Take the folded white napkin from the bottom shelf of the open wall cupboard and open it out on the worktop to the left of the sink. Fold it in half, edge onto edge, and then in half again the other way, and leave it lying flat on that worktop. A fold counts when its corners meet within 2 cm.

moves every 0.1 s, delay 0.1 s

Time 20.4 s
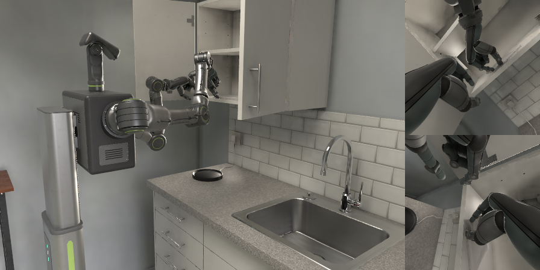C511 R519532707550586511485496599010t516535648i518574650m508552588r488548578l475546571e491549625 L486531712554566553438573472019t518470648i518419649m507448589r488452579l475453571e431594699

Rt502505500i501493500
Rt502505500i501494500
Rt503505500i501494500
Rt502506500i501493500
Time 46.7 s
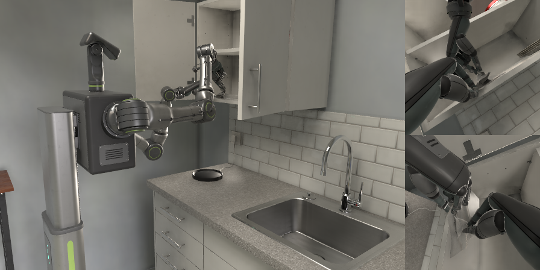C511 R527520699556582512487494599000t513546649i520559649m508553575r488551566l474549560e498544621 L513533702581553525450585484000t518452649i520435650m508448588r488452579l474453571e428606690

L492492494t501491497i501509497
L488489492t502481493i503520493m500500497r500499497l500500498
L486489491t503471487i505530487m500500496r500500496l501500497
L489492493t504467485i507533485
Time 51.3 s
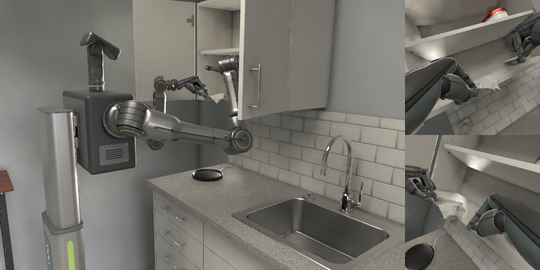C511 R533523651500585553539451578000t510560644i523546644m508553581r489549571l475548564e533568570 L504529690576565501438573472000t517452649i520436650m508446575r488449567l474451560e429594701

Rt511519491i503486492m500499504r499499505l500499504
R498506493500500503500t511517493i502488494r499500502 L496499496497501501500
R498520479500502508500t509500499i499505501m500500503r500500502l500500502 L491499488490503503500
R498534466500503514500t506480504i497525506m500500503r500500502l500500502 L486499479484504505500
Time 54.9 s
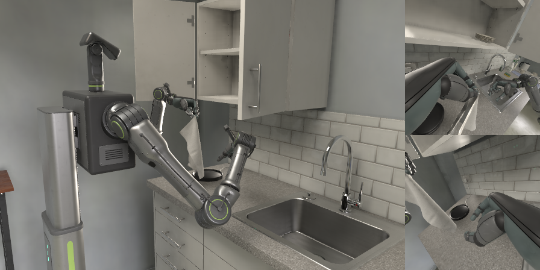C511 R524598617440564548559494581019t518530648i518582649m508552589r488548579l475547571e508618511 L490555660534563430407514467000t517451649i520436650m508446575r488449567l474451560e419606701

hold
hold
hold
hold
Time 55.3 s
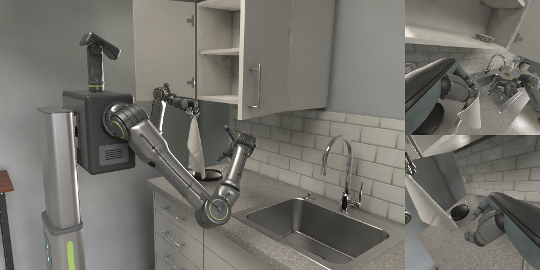C511 R524598617440564548559494581019t518530648i518582649m508552589r488548579l475547571e508618511 L490555660534563430407514467000t517451649i520436650m508446575r488449567l474451560e419606701

hold
hold
hold
hold
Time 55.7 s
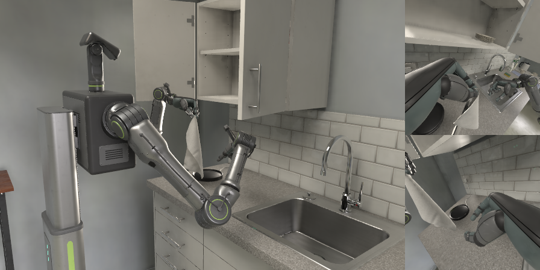C511 R524598617440564548559494581019t518530648i518582649m508552589r488548579l475547571e508618511 L490555660534563430407514467000t517451649i520436650m508446575r488449567l474451560e419606701

hold
hold
hold
hold
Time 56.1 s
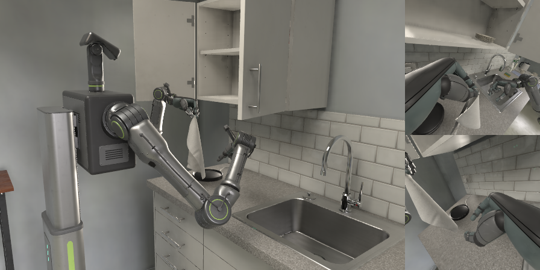C511 R524598617440564548559494581019t518530648i518582649m508552589r488548579l475547571e508618511 L490555660534563430407514467000t517451649i520436650m508446575r488449567l474451560e419606701

hold
hold
hold
hold
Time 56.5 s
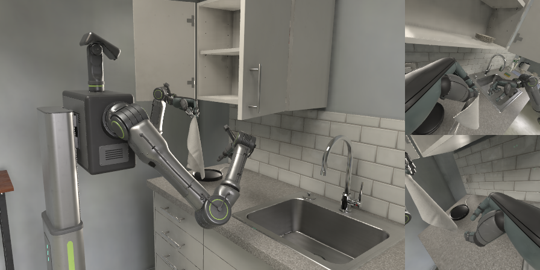C511 R524598617440564548559494581019t518530648i518582649m508552589r488548579l475547571e508618511 L490555660534563430407514467000t517451649i520436650m508446575r488449567l474451560e419606701

hold
hold
hold
hold
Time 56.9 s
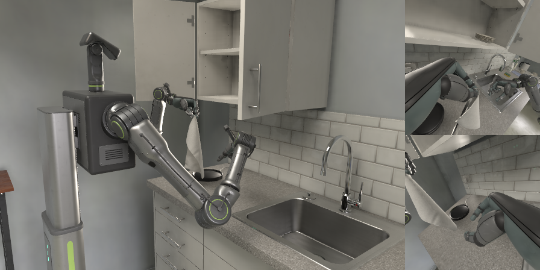C511 R524598617440564548559494581019t518530648i518582649m508552589r488548579l475547571e508618511 L490555660534563430407514467000t517451649i520436650m508446575r488449567l474451560e419606701

hold
hold
hold
hold
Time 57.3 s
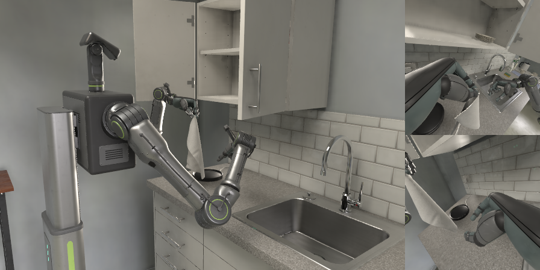C511 R524598617440564548559494581019t518530648i518582649m508552589r488548579l475547571e508618511 L490555660534563430407514467000t517451649i520436650m508446575r488449567l474451560e419606701

hold
hold
hold
hold
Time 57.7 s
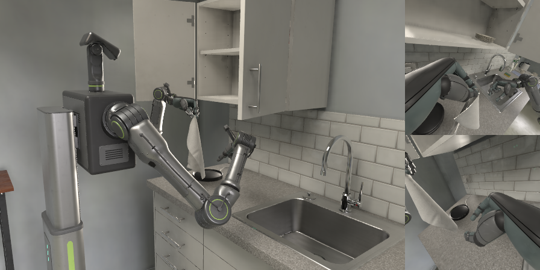C511 R524598617440564548559494581019t518530648i518582649m508552589r488548579l475547571e508618511 L490555660534563430407514467000t517451649i520436650m508446575r488449567l474451560e419606701

hold
hold
hold
hold
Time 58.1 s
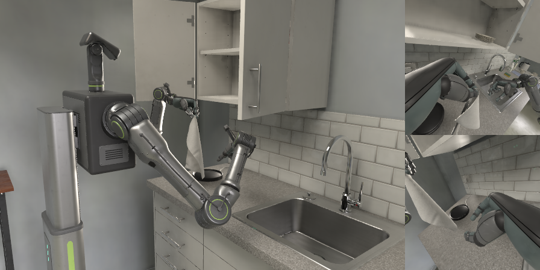C511 R524598617440564548559494581019t518530648i518582649m508552589r488548579l475547571e508618511 L490555660534563430407514467000t517451649i520436650m508446575r488449567l474451560e419606701

hold
hold
hold
L501498502507499498500t504469487i506531486
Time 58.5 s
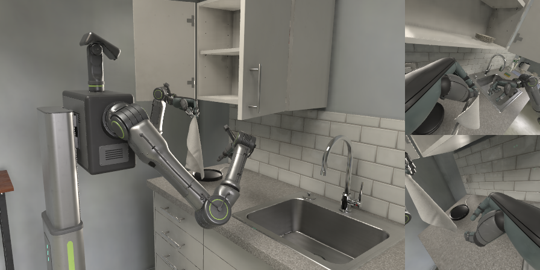C511 R524598617440564548559494581019t518530648i518582649m508552589r488548579l475547571e508618511 L490555660534563430407514467000t517451649i520436650m508446575r488449567l474451560e419606701

L505497505514497496500t503472488i505528488
L508497506519496495500t503474489i505526489
L509497507521496495500t503475490i504525490
L510497507522496495500t503476491i504524491
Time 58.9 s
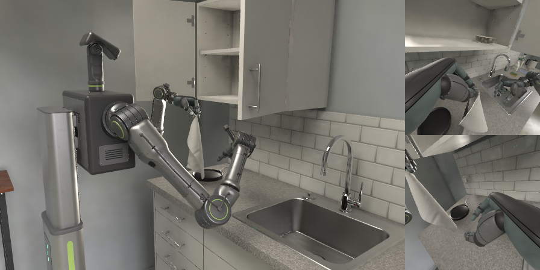C511 R524598617440564548559494581019t518530648i518582649m508552589r488548579l475547571e508618511 L492555662539571441408522466000t517451649i519436650m508446575r488449567l474451560e422604699

L509497507523496495500t503477491i504523491
L509497507523496494500
L509498507523496495500t502475491
L510499507523496495500
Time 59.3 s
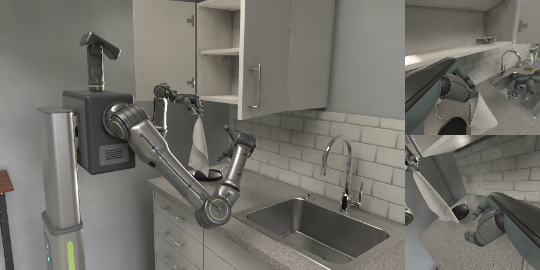C511 R524598617440564548559494581019t518530648i518582649m508552589r488548579l475547571e508618511 L496555666545581462412536470000t517453649i520438650m508446575r488449567l474451560e429603692

L510498507523497496500t503475491i504521492
L510499507523498497500
L511498508523500498500
L511499508523500499500
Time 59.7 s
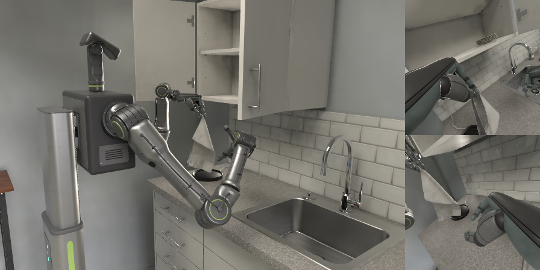C511 R524598617440564548559494581019t518530648i518582649m508552589r488548579l475547571e508618511 L500555669550585482414546477000t517453649i520438650m508446575r488449567l474451560e435603683

L511499508523501499500t503476492
L511499508523501500500
L511499508524501500500
L511499508524501500500i504521492
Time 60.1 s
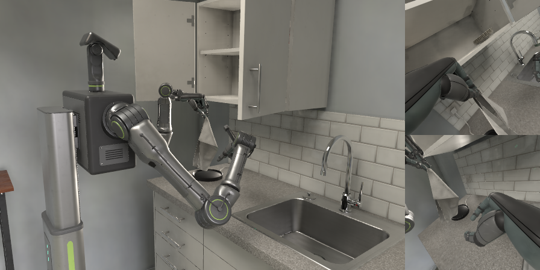C511 R524598617440564548559494581019t518530648i518582649m508552589r488548579l475547571e508618511 L504555672550586504414551490000t517452649i520438650m508446575r488449567l474451560e439603675

L510500507523501499500
L507500506516500499500
L503500503509500499500
hold
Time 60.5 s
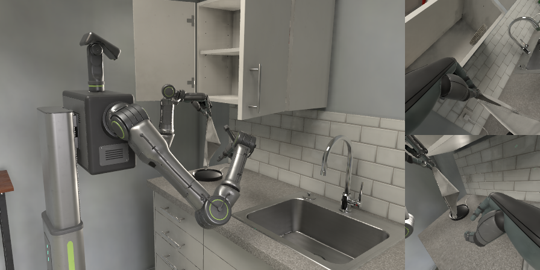C511 R524598617440564548559494581019t518530648i518582649m508552589r488548579l475547571e508618511 L509555676551582526414551505000t516452649i520437650m508446575r488449567l474451560e442604666

L498499501
hold
hold
hold
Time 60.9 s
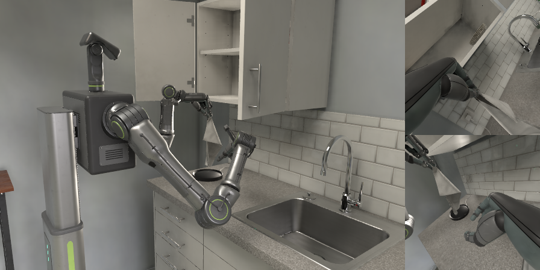C511 R524598617440564548559494581019t518530648i518582649m508552589r488548579l475547571e508618511 L509555676551582527415552506000t516452649i520438650m508446575r488449567l474451560e442605665

hold
hold
hold
hold
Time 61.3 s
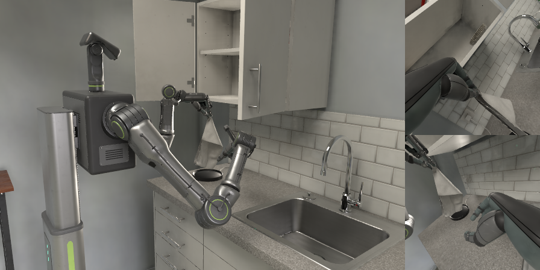C511 R524598617440564548559494581019t518530648i518582649m508552589r488548579l475547571e508618511 L509555676551582527415552506000t516452649i520438650m508446575r488449567l474451560e442605665

hold
hold
hold
hold
